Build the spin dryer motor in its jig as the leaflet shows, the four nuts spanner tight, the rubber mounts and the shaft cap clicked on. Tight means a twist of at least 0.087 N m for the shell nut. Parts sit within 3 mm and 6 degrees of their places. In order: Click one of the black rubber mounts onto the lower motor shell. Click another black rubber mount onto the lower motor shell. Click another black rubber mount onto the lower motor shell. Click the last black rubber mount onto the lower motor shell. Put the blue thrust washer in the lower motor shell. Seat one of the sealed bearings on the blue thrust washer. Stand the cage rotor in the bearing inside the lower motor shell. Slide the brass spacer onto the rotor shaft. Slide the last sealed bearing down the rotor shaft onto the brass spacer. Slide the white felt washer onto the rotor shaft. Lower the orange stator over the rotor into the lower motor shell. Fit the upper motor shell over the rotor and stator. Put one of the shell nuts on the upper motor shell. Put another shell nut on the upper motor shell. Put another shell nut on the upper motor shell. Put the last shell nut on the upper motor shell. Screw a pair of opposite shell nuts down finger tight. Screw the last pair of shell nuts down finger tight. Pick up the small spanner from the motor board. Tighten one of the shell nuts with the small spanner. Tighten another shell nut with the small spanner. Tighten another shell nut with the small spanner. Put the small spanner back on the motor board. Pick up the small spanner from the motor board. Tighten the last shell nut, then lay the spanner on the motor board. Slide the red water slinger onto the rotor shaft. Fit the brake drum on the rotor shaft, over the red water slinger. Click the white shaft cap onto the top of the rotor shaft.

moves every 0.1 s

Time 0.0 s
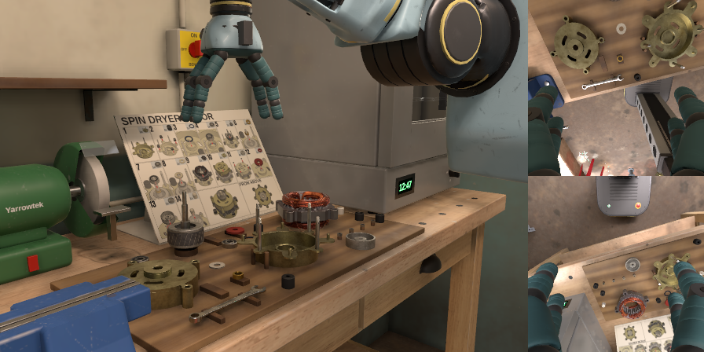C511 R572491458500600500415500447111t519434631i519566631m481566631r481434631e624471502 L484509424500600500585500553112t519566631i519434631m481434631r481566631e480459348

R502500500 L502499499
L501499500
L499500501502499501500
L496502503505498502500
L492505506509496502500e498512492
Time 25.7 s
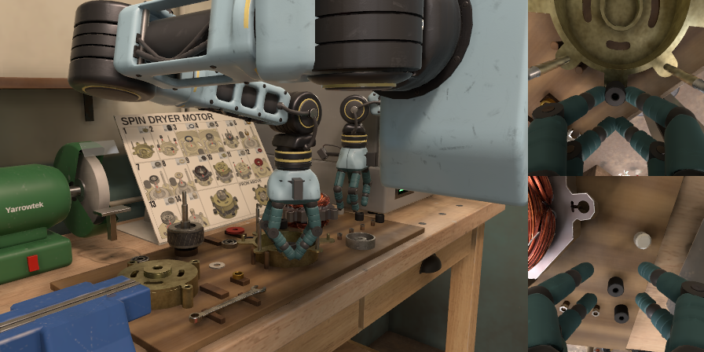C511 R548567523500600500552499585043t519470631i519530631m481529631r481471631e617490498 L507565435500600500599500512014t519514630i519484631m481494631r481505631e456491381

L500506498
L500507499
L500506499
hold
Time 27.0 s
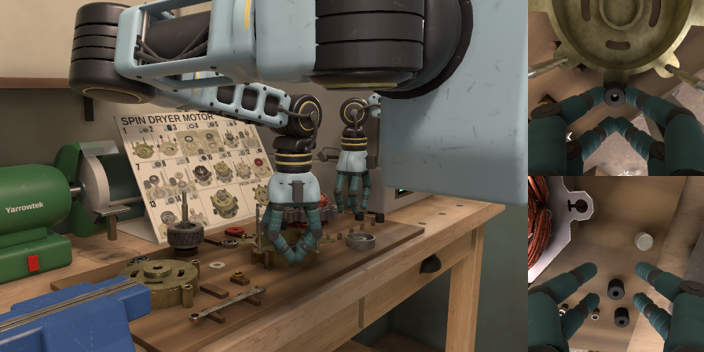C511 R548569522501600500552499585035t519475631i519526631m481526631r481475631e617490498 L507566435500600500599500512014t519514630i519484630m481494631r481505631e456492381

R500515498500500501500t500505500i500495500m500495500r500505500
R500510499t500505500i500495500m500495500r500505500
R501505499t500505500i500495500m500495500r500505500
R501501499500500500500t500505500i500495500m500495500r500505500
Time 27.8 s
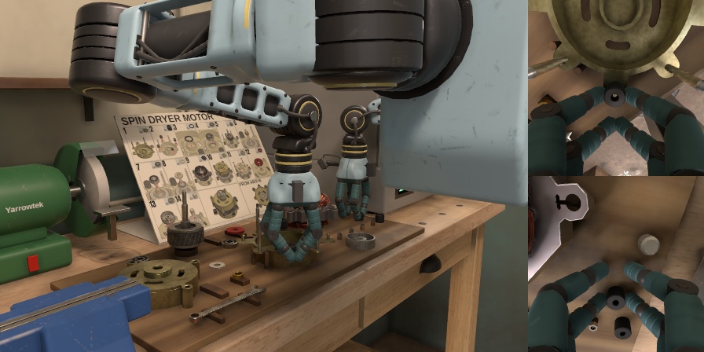C511 R548573522500600500552500585012t519486631i519515631m481517632r481483631e616491499 L507566435500600500599500512014t519514630i519484630m481494631r481505631e456492381

Rt500505500i500495500m500501500r500499500
Rt500505500i500495500
Rt500505500i500495500
Rt500505500i500495500m500499500
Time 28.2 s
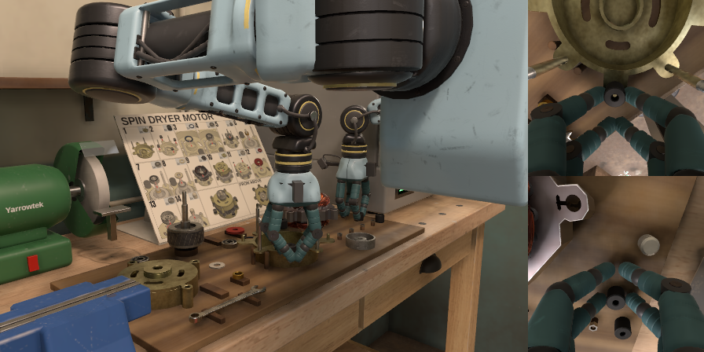C511 R548573522500600500552500585001t519492631i519510631m481518631r481482631e616491499 L507566435500600500599500512014t519514630i519484630m481494631r481505631e456492381

Rt500504500i500495500m500499500
Rt500501499i500498499m500497499r500503499
R500498499t500504498i500493497m500492498r500509498 Lt500494498i500512496m500512494r500488494
R500492497500502500500i500494497m500493498r500508498 Lt500498499i500504499m500504498r500496498
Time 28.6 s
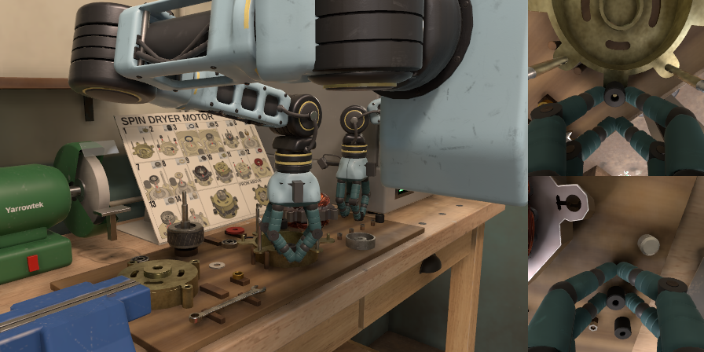C511 R548573522500600500552500585000t519494631i519507631m481516631r481484631e616491499 L507566435500600500599500512014t519514630i519483630m481494631r481505631e456492381

R499485495500505500500t500503499i500496498m500494498r500506498 L500498498t500501500i500499500m500499500r500501500
R497477489500512500500i500496498m500495498 L500493498t500503500i500497500m500497500r500503500
R495473482500520500500 L499486499t500505500i500495500m500495500r500505500
R493475474500529500500 L497474500t500518500i500482500m500478500r500523500
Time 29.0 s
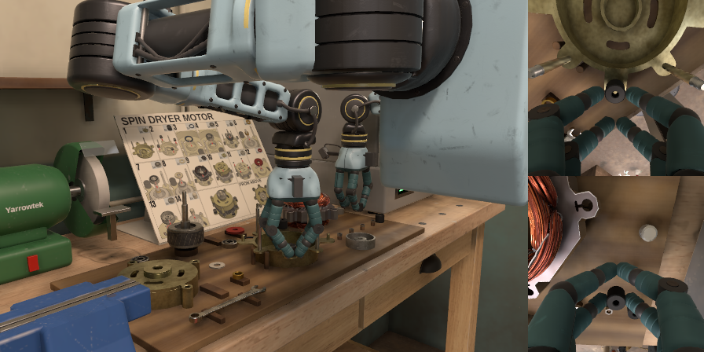C511 R547565519500600500565500576000t519495631i519507631m481516631r481484631e618490498 L507563435500600500599500511023t518519630i519479631m481490631r481509631e456491381

R492480469500535500500 L493464502t500528501i500472500m500467500r500534500
R491486466500538500500 L483460509t500532501i500468501m500462500r500539500
R490490466500539500500 L473463515499500500500t500520500i500479500
R490492466500540500500 L461470522i500491499
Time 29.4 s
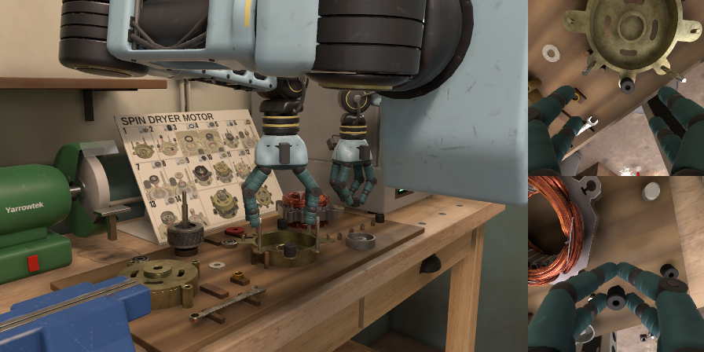C511 R544560508499600501592500540000t519495631i519507631m481516631r481484631e618489498 L501550438500600500599500511085t518551631i519449632m481453632r481548632e455485378

R490494466499540500500e491497504 L453477527i500498499
R491495466499540500500 L448481530
R491495466499540500500 L446483530
R491496465500540500500t500502499 L446485530
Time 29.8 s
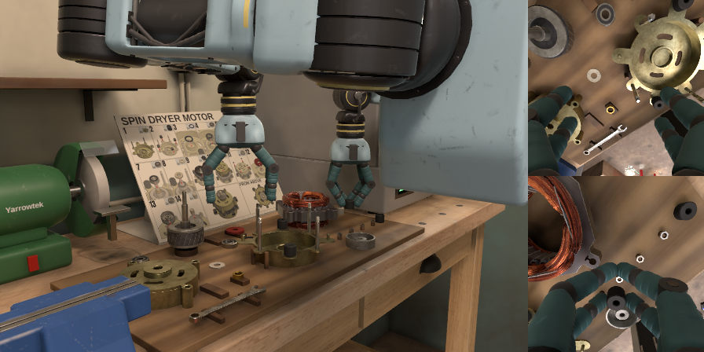C511 R540559496500600500600500493000t519495631i519507631m481516631r481484631e616489499 L483543449501600499599499511087t518551631i519449631m481449631r481551631e454483378

R491496465500540500500 L447490529
R490496466500540500500 L451502527
R490496466499540500500 L457516524
R490497466499540500500e481498505 L464531520
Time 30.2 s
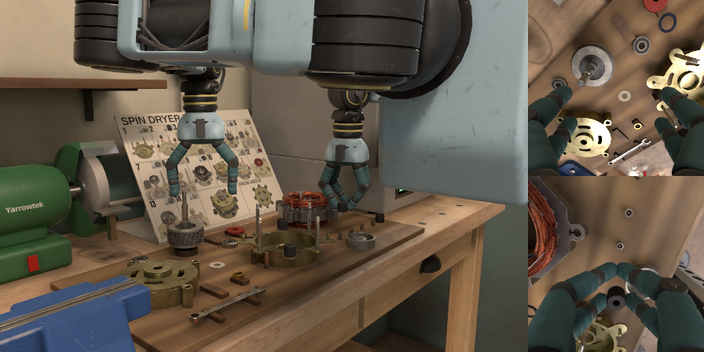C511 R537558485500600501585500448000t519494631i519507631m481516631r481484631e611489500 L466545459502600499599499511087t518552631i519449631m481449631r481551631e457484382

R491497466499540500500 L471540516
R491496466500540500500t500502499i500497499 L479539511
R491496465500540500500 L486532507
R491496465500540500500i500497498 L492519503
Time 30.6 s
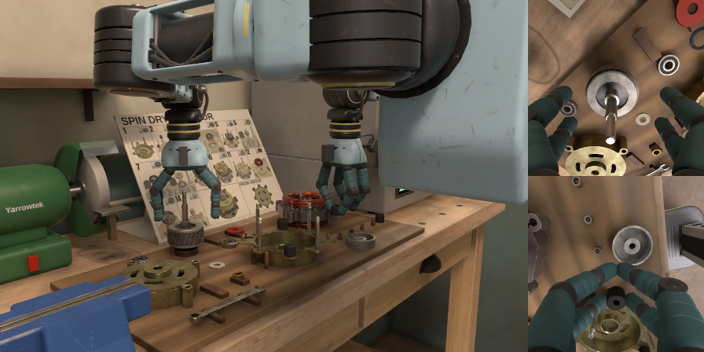C511 R534557473500600501552500415000t519494631i519507631m481516631r481484631e604488501 L459557463501600499599499511087t518552631i519449631m481449631r481551631e460490387

R491497466500540501500
R491501468499538501500e476501502
R492507471499534501500 L501501499
R494513477499527500500
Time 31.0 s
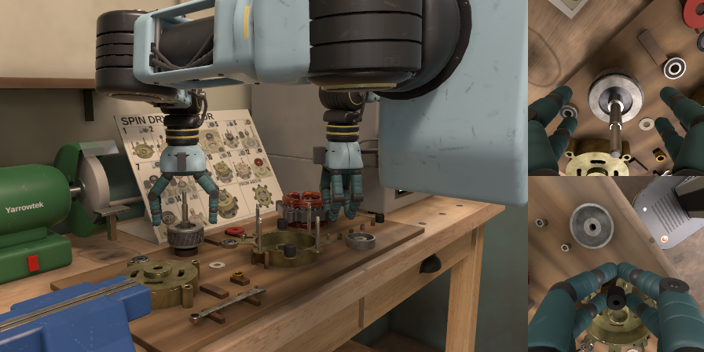C511 R531558463500600500511500401000t519495630i519508630m481516631r481484631e596489502 L458559463500600499599500511087t518552631i519449631m481449631r481551631e460492387

R496517483500519500500
R498513490500511500500
R499507495
hold
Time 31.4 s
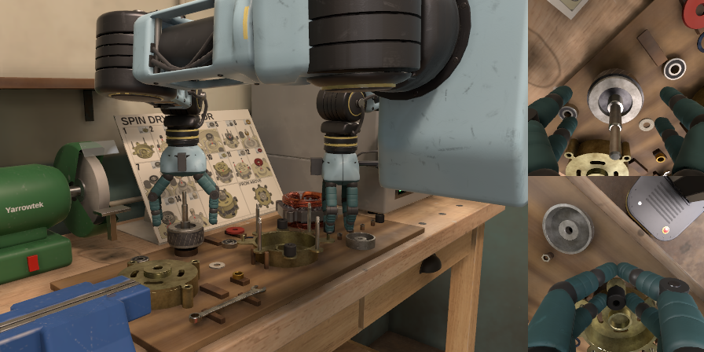C511 R530562460500600500498500400000t519495630i519508630m481516631r481484631e591492502 L459559463500600499599500511087t518552631i519449631m481449631r481551631e460492387

hold
hold
R500499499500500499500
R500498499500500497500
R499498500500500495500
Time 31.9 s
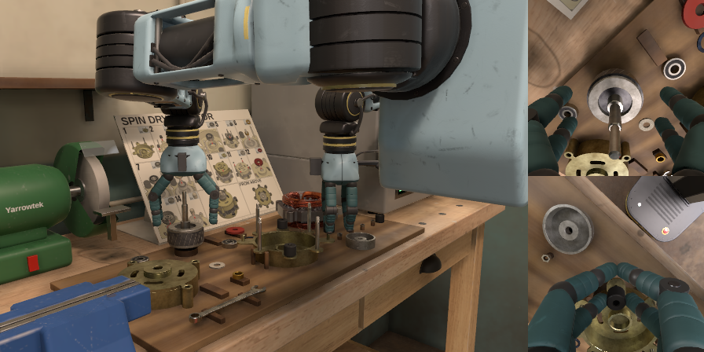C511 R530562460502600500498500400000t519495630i519508630m481516631r481484631e591492502 L459559463500600499599500511087t518552631i519449631m481449631r481551631e460492387

R499498499500500493500
R499500499500500494500
R500503499
R500505500
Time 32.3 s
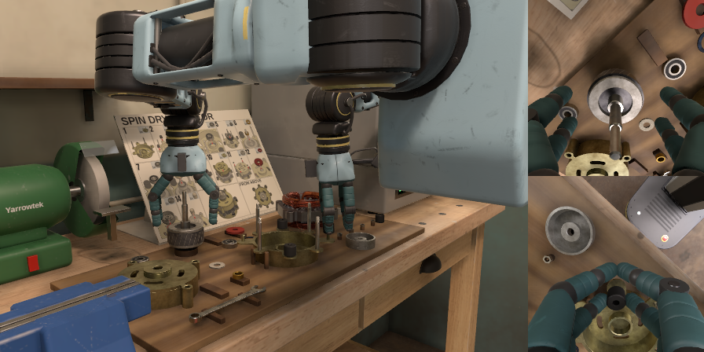C511 R529562460508600500498500400000t519495630i519508630m481516631r481484631e587492501 L458559463500600499599500511087t518552631i519449631m481449631r481551631e460492387

R500506499
R500506499
R501507499500500500500
R501507499
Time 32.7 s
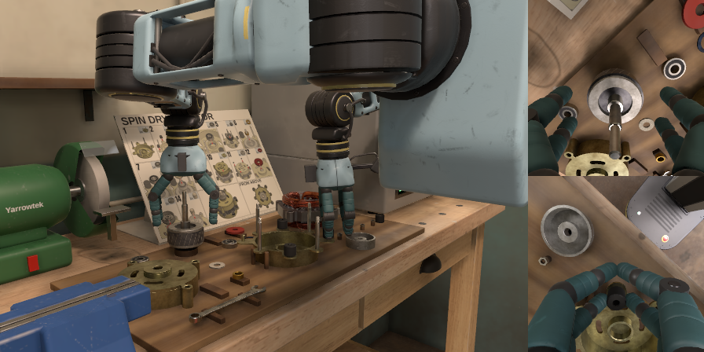C511 R529564460508600500498500400000t519495630i519508630m481516631r481484631e587493501 L459559463500600499599500511087t518552631i519449631m481449631r481551631e460492387

R501506499
R500506499
R500506499
R500506499
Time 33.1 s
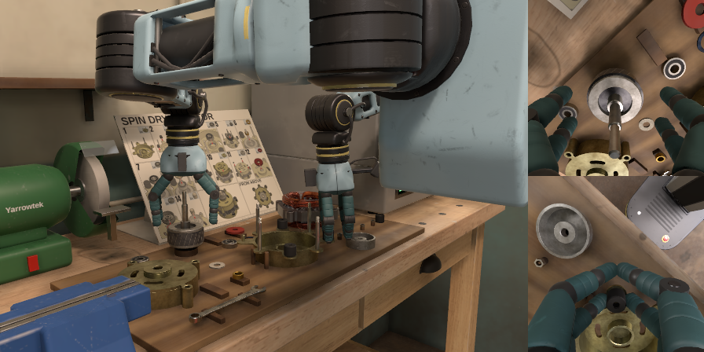C511 R529566460508600500498500400000t519495630i519508630m481516631r481484631e586494501 L459559463500600499599500511087t518552631i519449631m481449631r481551631e460492387

hold
R501503499
hold
hold
Rm500495499
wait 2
